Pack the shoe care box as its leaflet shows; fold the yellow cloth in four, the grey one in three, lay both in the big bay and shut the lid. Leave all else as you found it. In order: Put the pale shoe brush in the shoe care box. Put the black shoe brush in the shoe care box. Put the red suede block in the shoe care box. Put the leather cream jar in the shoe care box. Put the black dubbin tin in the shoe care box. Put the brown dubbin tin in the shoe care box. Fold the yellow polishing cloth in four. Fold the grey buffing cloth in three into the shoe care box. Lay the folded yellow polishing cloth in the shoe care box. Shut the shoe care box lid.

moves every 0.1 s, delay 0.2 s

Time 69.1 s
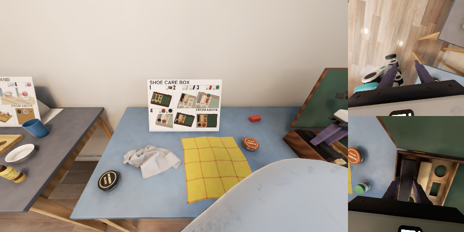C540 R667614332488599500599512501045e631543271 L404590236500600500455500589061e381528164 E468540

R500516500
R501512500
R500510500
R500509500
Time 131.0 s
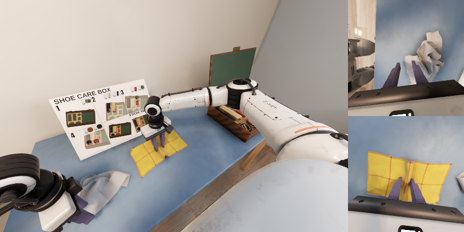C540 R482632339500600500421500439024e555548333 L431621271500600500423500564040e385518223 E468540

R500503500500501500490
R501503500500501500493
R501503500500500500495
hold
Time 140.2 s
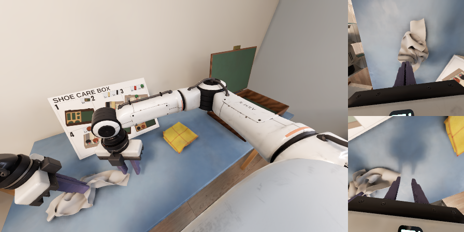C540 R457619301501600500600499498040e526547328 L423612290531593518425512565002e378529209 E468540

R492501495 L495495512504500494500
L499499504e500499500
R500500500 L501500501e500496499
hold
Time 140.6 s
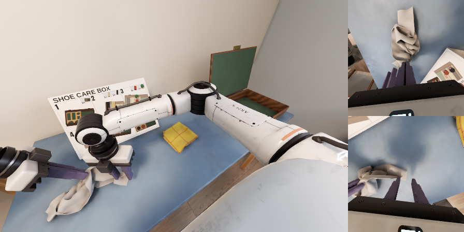C540 R453620298501600500600499498040e522548326 L421610296540588524426515566002e377533209 E468540

L500500500500500500500
hold
R499504498
R498511494500502500500
R497517493
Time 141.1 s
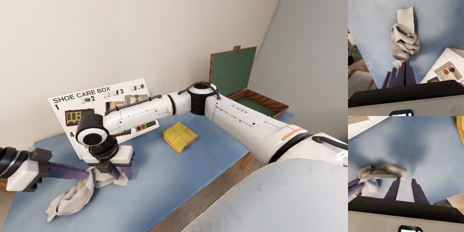C540 R453620298500600500600500498040e522548326 L421610296540588524426515566002e377532209 E468540

R497520497500502500500
R499520502
R500516505e502505500
R500510504e503502501
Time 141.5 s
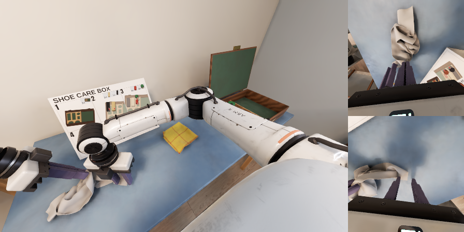C540 R452628296501600501600499495040e520553324 L421610296540588524426515566002e377532209 E468540

Re502500501
R501504501500500500486
hold
R501503500500501499474
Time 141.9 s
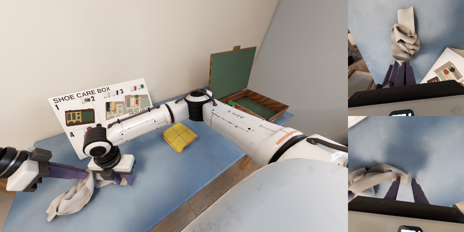C540 R451630297499600500600501496039e521553325 L421610296540588524426515566002e377532209 E468540

hold
R501503499499500499462
hold
hold
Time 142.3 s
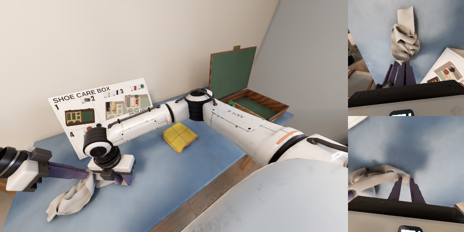C540 R451630297499600501600501495006e521553325 L421610296540588524426515566002e377532209 E468540

R502504499
hold
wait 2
R504492500501493499500 L498489499501500502500
R507479502503486500500 L497478497502501505500
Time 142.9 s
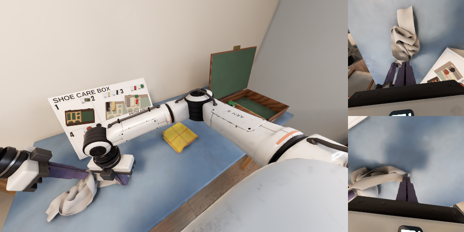C540 R451630297499600500600501495002e521553325 L421610296540588524426515566002e377532209 E468540

R509465505505480502500 L499467495503501507500
R513455507506475502500 L502461494503502509500
R516450507507472501500e517467509 L505458494503502510500e504474493
R519450508508472500500e519465507 L507458494503502510500e505474494
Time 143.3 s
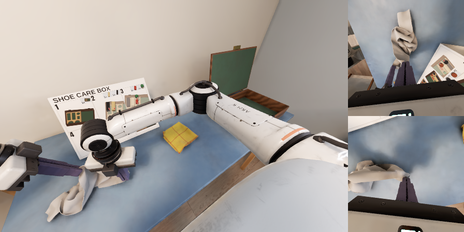C540 R455616299496600507597503525002e526544328 L421596294531591528427504568002e378525204 E468540

R521449509508472500500 L509459494503503510500e507474497
R522448510508472499500 L512459494503503510500
R523448510509473498500 L514460493503502510500
R523448510509473497500 L514461493503502510500
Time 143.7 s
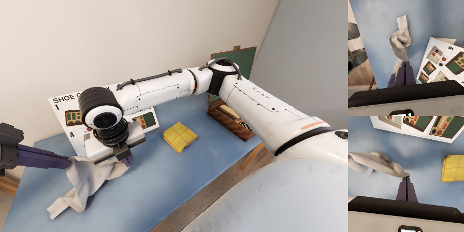C540 R464593303489598516577498564002e536530331 L425577292517593532430489570002e380514202 E468540

R522447510510473497500 L514461493503502510500
R521446511510473497500 L514461493502502511500
R519446511511473496500e526465492 L513462493502502511500e516472501
R516446510511473495500e525461488 L511462493503502510500e517473499
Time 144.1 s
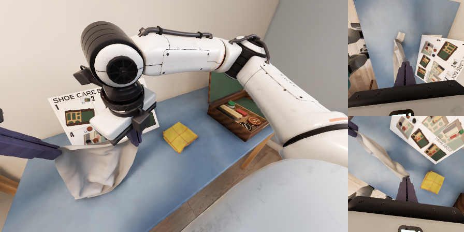C540 R474569307484595525544484588002e548519330 L431560288503593536435474571002e386503203 E468540

R511445508511474494500e521463485 L508462493503502510500e516476498
R508446508512474494500e518465482 L505462494502502511500
R505447507513474494500e515468481 L503461494502502511500
R502448506513475494500e512470480 L501459495502502510500
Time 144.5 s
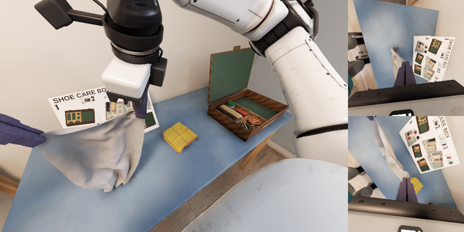C540 R480545311479592534504466594002e558502324 L435543285489591540442461572002e393491202 E468540

R500452503513476493500e507474481 L500458497502502510500
R499457501512477492500e506476481 L500459499502502510500
R500467500510482494500e505482485 L500467501502502509500
R500478499508487496500e505488489 L500476502501501506500
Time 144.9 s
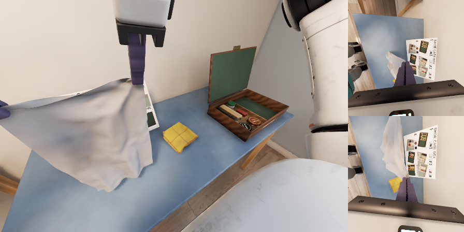C540 R480523313474587542466451580002e562490315 L435524284476587543451451572002e401483201 E468540

R499489500504493498500e504494493 L499487502501500503500
L499496501
hold
hold
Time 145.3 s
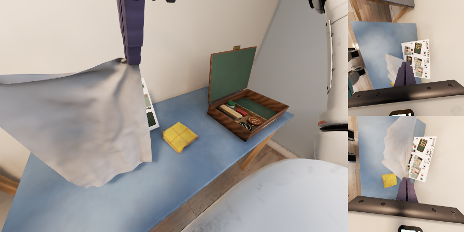C540 R480517313472585545455447572002e563486312 L435517284472585545455447572002e404480202 E468540

hold
hold
hold
hold
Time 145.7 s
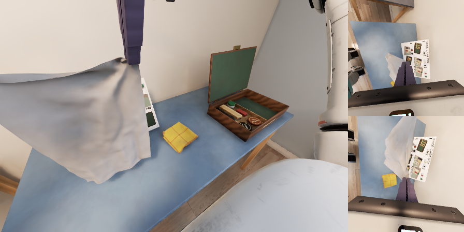C540 R480517313472585545455447572002e563487312 L435517284472585545455447572002e404480202 E468540

R501501499
hold
R500500500
hold
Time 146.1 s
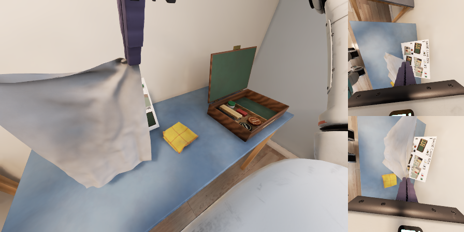C540 R480518312472585545455447572002e563487312 L435517284472585545455447572002e404480202 E468540

hold
hold
hold
hold
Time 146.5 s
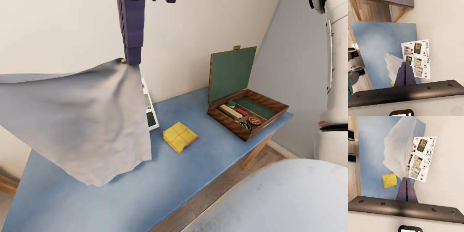C540 R480517313472585545455447572002e563487312 L435517284472585545455447572002e404480202 E468540

hold
hold
hold
E507499
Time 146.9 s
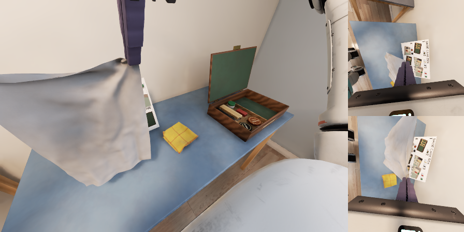C540 R480517313472585545455447572002e563487312 L435517284472585545455447572002e404480202 E468540

E529496
E562492
E592488
E609486
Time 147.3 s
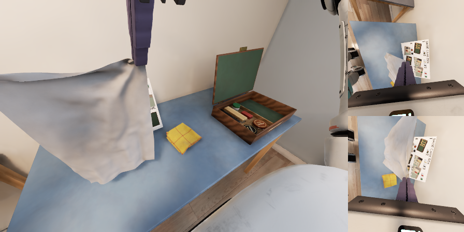C540 R486518314475585546460447575002e569487307 L439517289475585547460447575002e402481208 E472539

E606486
E585488
E552493
hold
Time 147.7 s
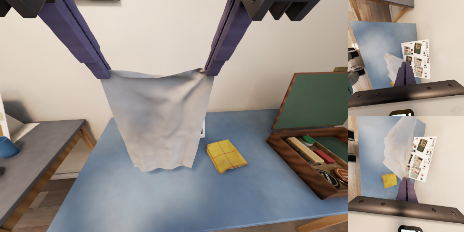C536 R528519310500585553500447585002e598488266 L475519310500585553500447585002e405482257 E500536

hold
hold
hold
hold
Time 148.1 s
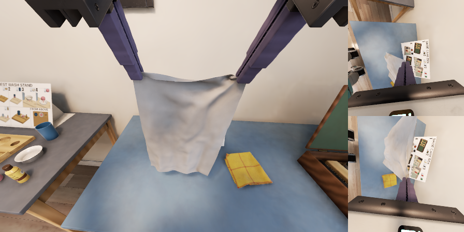C535 R535519307505585553507447585002e601489257 L482519312505585553507447585002e408482265 E505535

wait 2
B500500496
B500500490
B500500483
B500500477
L501500500 B500500471
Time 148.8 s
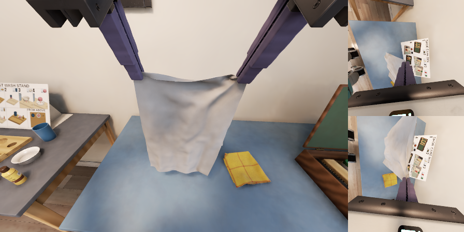C535 R535519307505585553507447585002e601488258 L482519312505585553507447585002e407482265 E505535

B500500465
R501500500 B500500458
B500500453
B500500448
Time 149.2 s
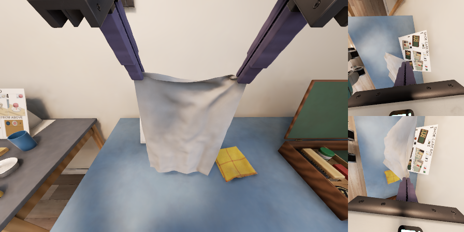C535 R536519307505585553507447585002e601489257 L482519312505585553507447585002e408482265 E505535

B500500443
B500500438
L501500500 B500500434
R501500499 B500500430
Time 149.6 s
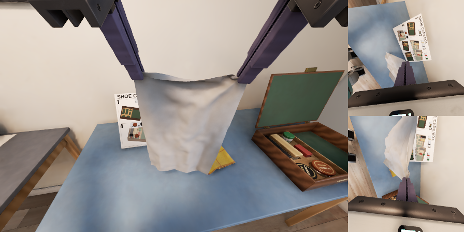C535 R536519307504585553507447585002e601489257 L482519312504585553507447585002e408482265 E505535

L501500500500501500500 B500500427
B500500424
B500500422
B500500420
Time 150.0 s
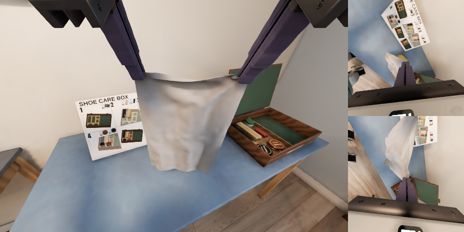C535 R536519307504585553507447585002e602489257 L483519312505585553508447585002e408482265 E505535

B500500419
B500500418
B500500418
B500500418
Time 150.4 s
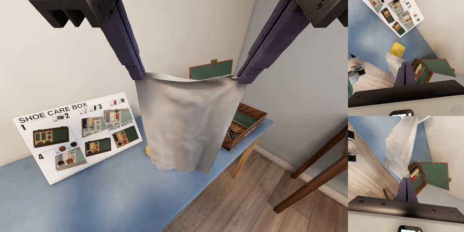C535 R536519307504585553507447585002e602489257 L483519312505585553508447585002e408482265 E505535

B500500419
B500500420
B500500422
B500500425
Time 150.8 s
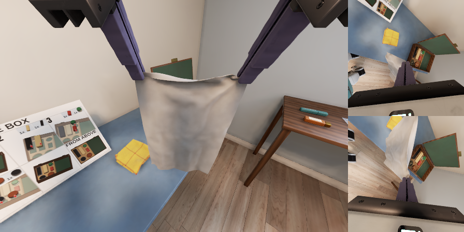C535 R536519307504585553507447585002e601489257 L483519312505585553508447585002e408482265 E505535

B500500428
B500500431
B500500435
B500500440
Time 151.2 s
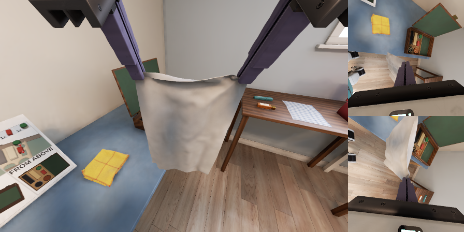C535 R536519307504585553507447585002e601489257 L483519312505585553508447585002e408482265 E505535

L499500499 B500500444
B500500449
R499500500 B500500454
B500500460
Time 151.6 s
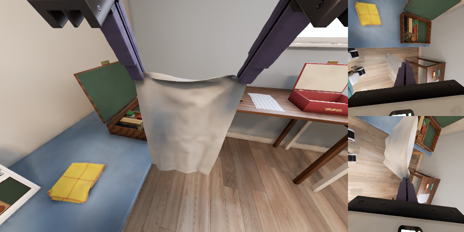C535 R536519307504585553507447585002e601489257 L483519312505585553508447585002e408482265 E505535

B500500466
B500500472
L499500500 B500500479
B500500485
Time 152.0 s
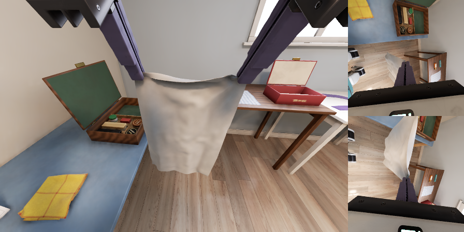C535 R536519307504585553507447585002e601489257 L482519312505585553508447585002e408482265 E505535

R499500501 B500500492
B501500497
B505500500
R500500500 L500500501500499500500 B512500500
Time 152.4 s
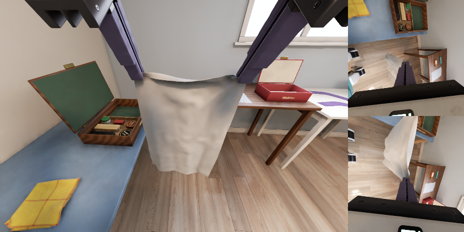C535 R535519308504585553507447585002e601489257 L482519312505585553508447585002e407482265 E505535

L500500502 B520500500
B527500500
B533500500
B539500500
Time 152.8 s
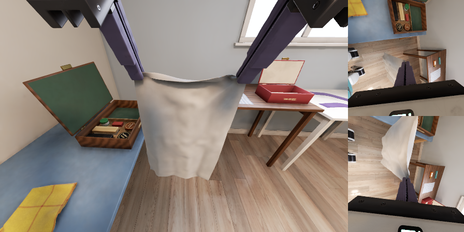C535 R535519307505585553507447585002e601489256 L482519312504585553507447584002e408482264 E505535

B545500500
B550500499
L500501501 B554500499
B559500500
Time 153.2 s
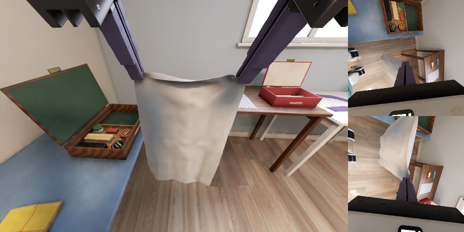C535 R535519307505585553507447585002e601489257 L482519312504585553507447585002e408482265 E505535

B563500500
B565500500
B567500500
B569500499
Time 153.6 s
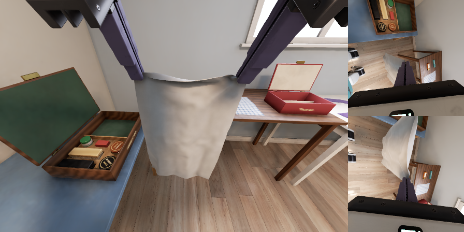C535 R535519307505585553507447585002e601489257 L482519312504585553507447585002e408482265 E505535

B570500499
B570500500
B569500500
B568500500
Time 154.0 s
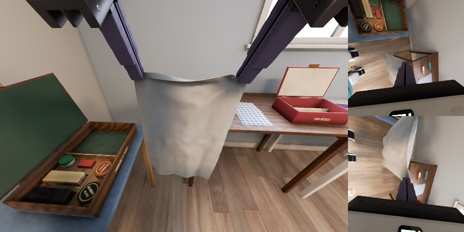C535 R535519307505585553507447585002e601489257 L482519312504585553507447585002e408482265 E505535

B566500500
B563500499
B560500499
B556500500
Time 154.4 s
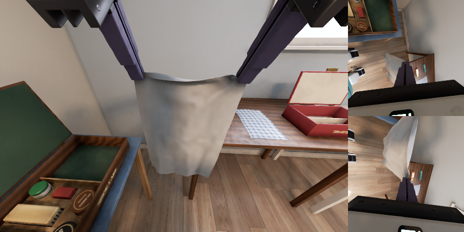C535 R535519307505585552507447585002e601489253 L482519312504585553507447585002e407482261 E505535

B551500500
B545500500
B540500500
B534500500
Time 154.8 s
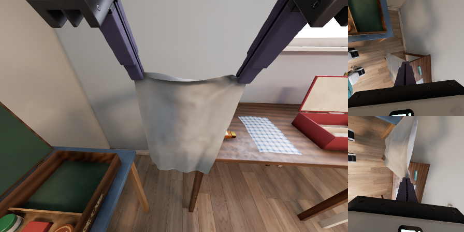C535 R535519307505585552507447585002e601488257 L482519312504585553507447585002e408482265 E505535

B528500500
B521500500
B514500500
B506500500
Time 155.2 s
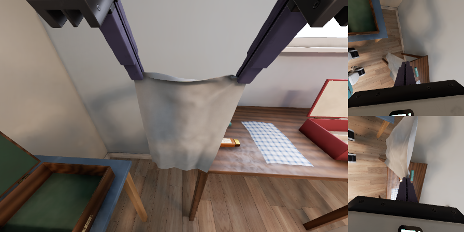C535 R535519307505585552507447585002e601489256 L482519312504585553507447585002e408482264 E505535

B501500502
B500500509
B500500519
B500500528
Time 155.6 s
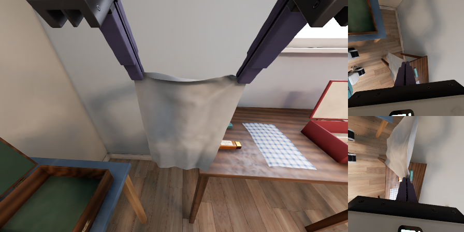C535 R535519307505585553507447585002e601489257 L482519312504585553507447585002e408482266 E505535

R499500501 L499500500 B500500537
B501500545
R499500500 B501500552
B500500559
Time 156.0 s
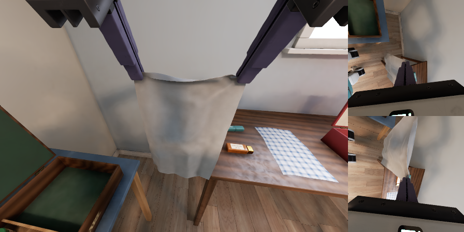C535 R535519308505585553507447585002e601489257 L482519312504585553507447585002e408482265 E505535

L499500500 B500500565
B500500570
B500500574
B500500576
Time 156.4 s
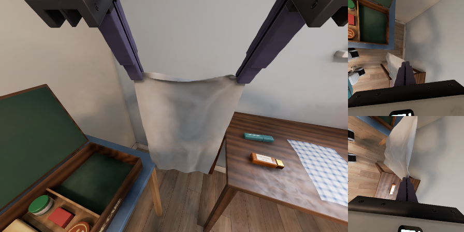C535 R535519308505585552507447585002e601488257 L482519312504585553507447585002e407482265 E505535

R499500500501499500500 B500500578
B500500579
B500500578
B500500576
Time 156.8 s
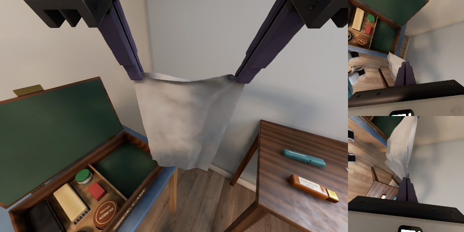C535 R535519308504585553507447584002e601489257 L482519312505585553507447585002e407482265 E505535

B500500573
B500500570
B500500565
B500500559
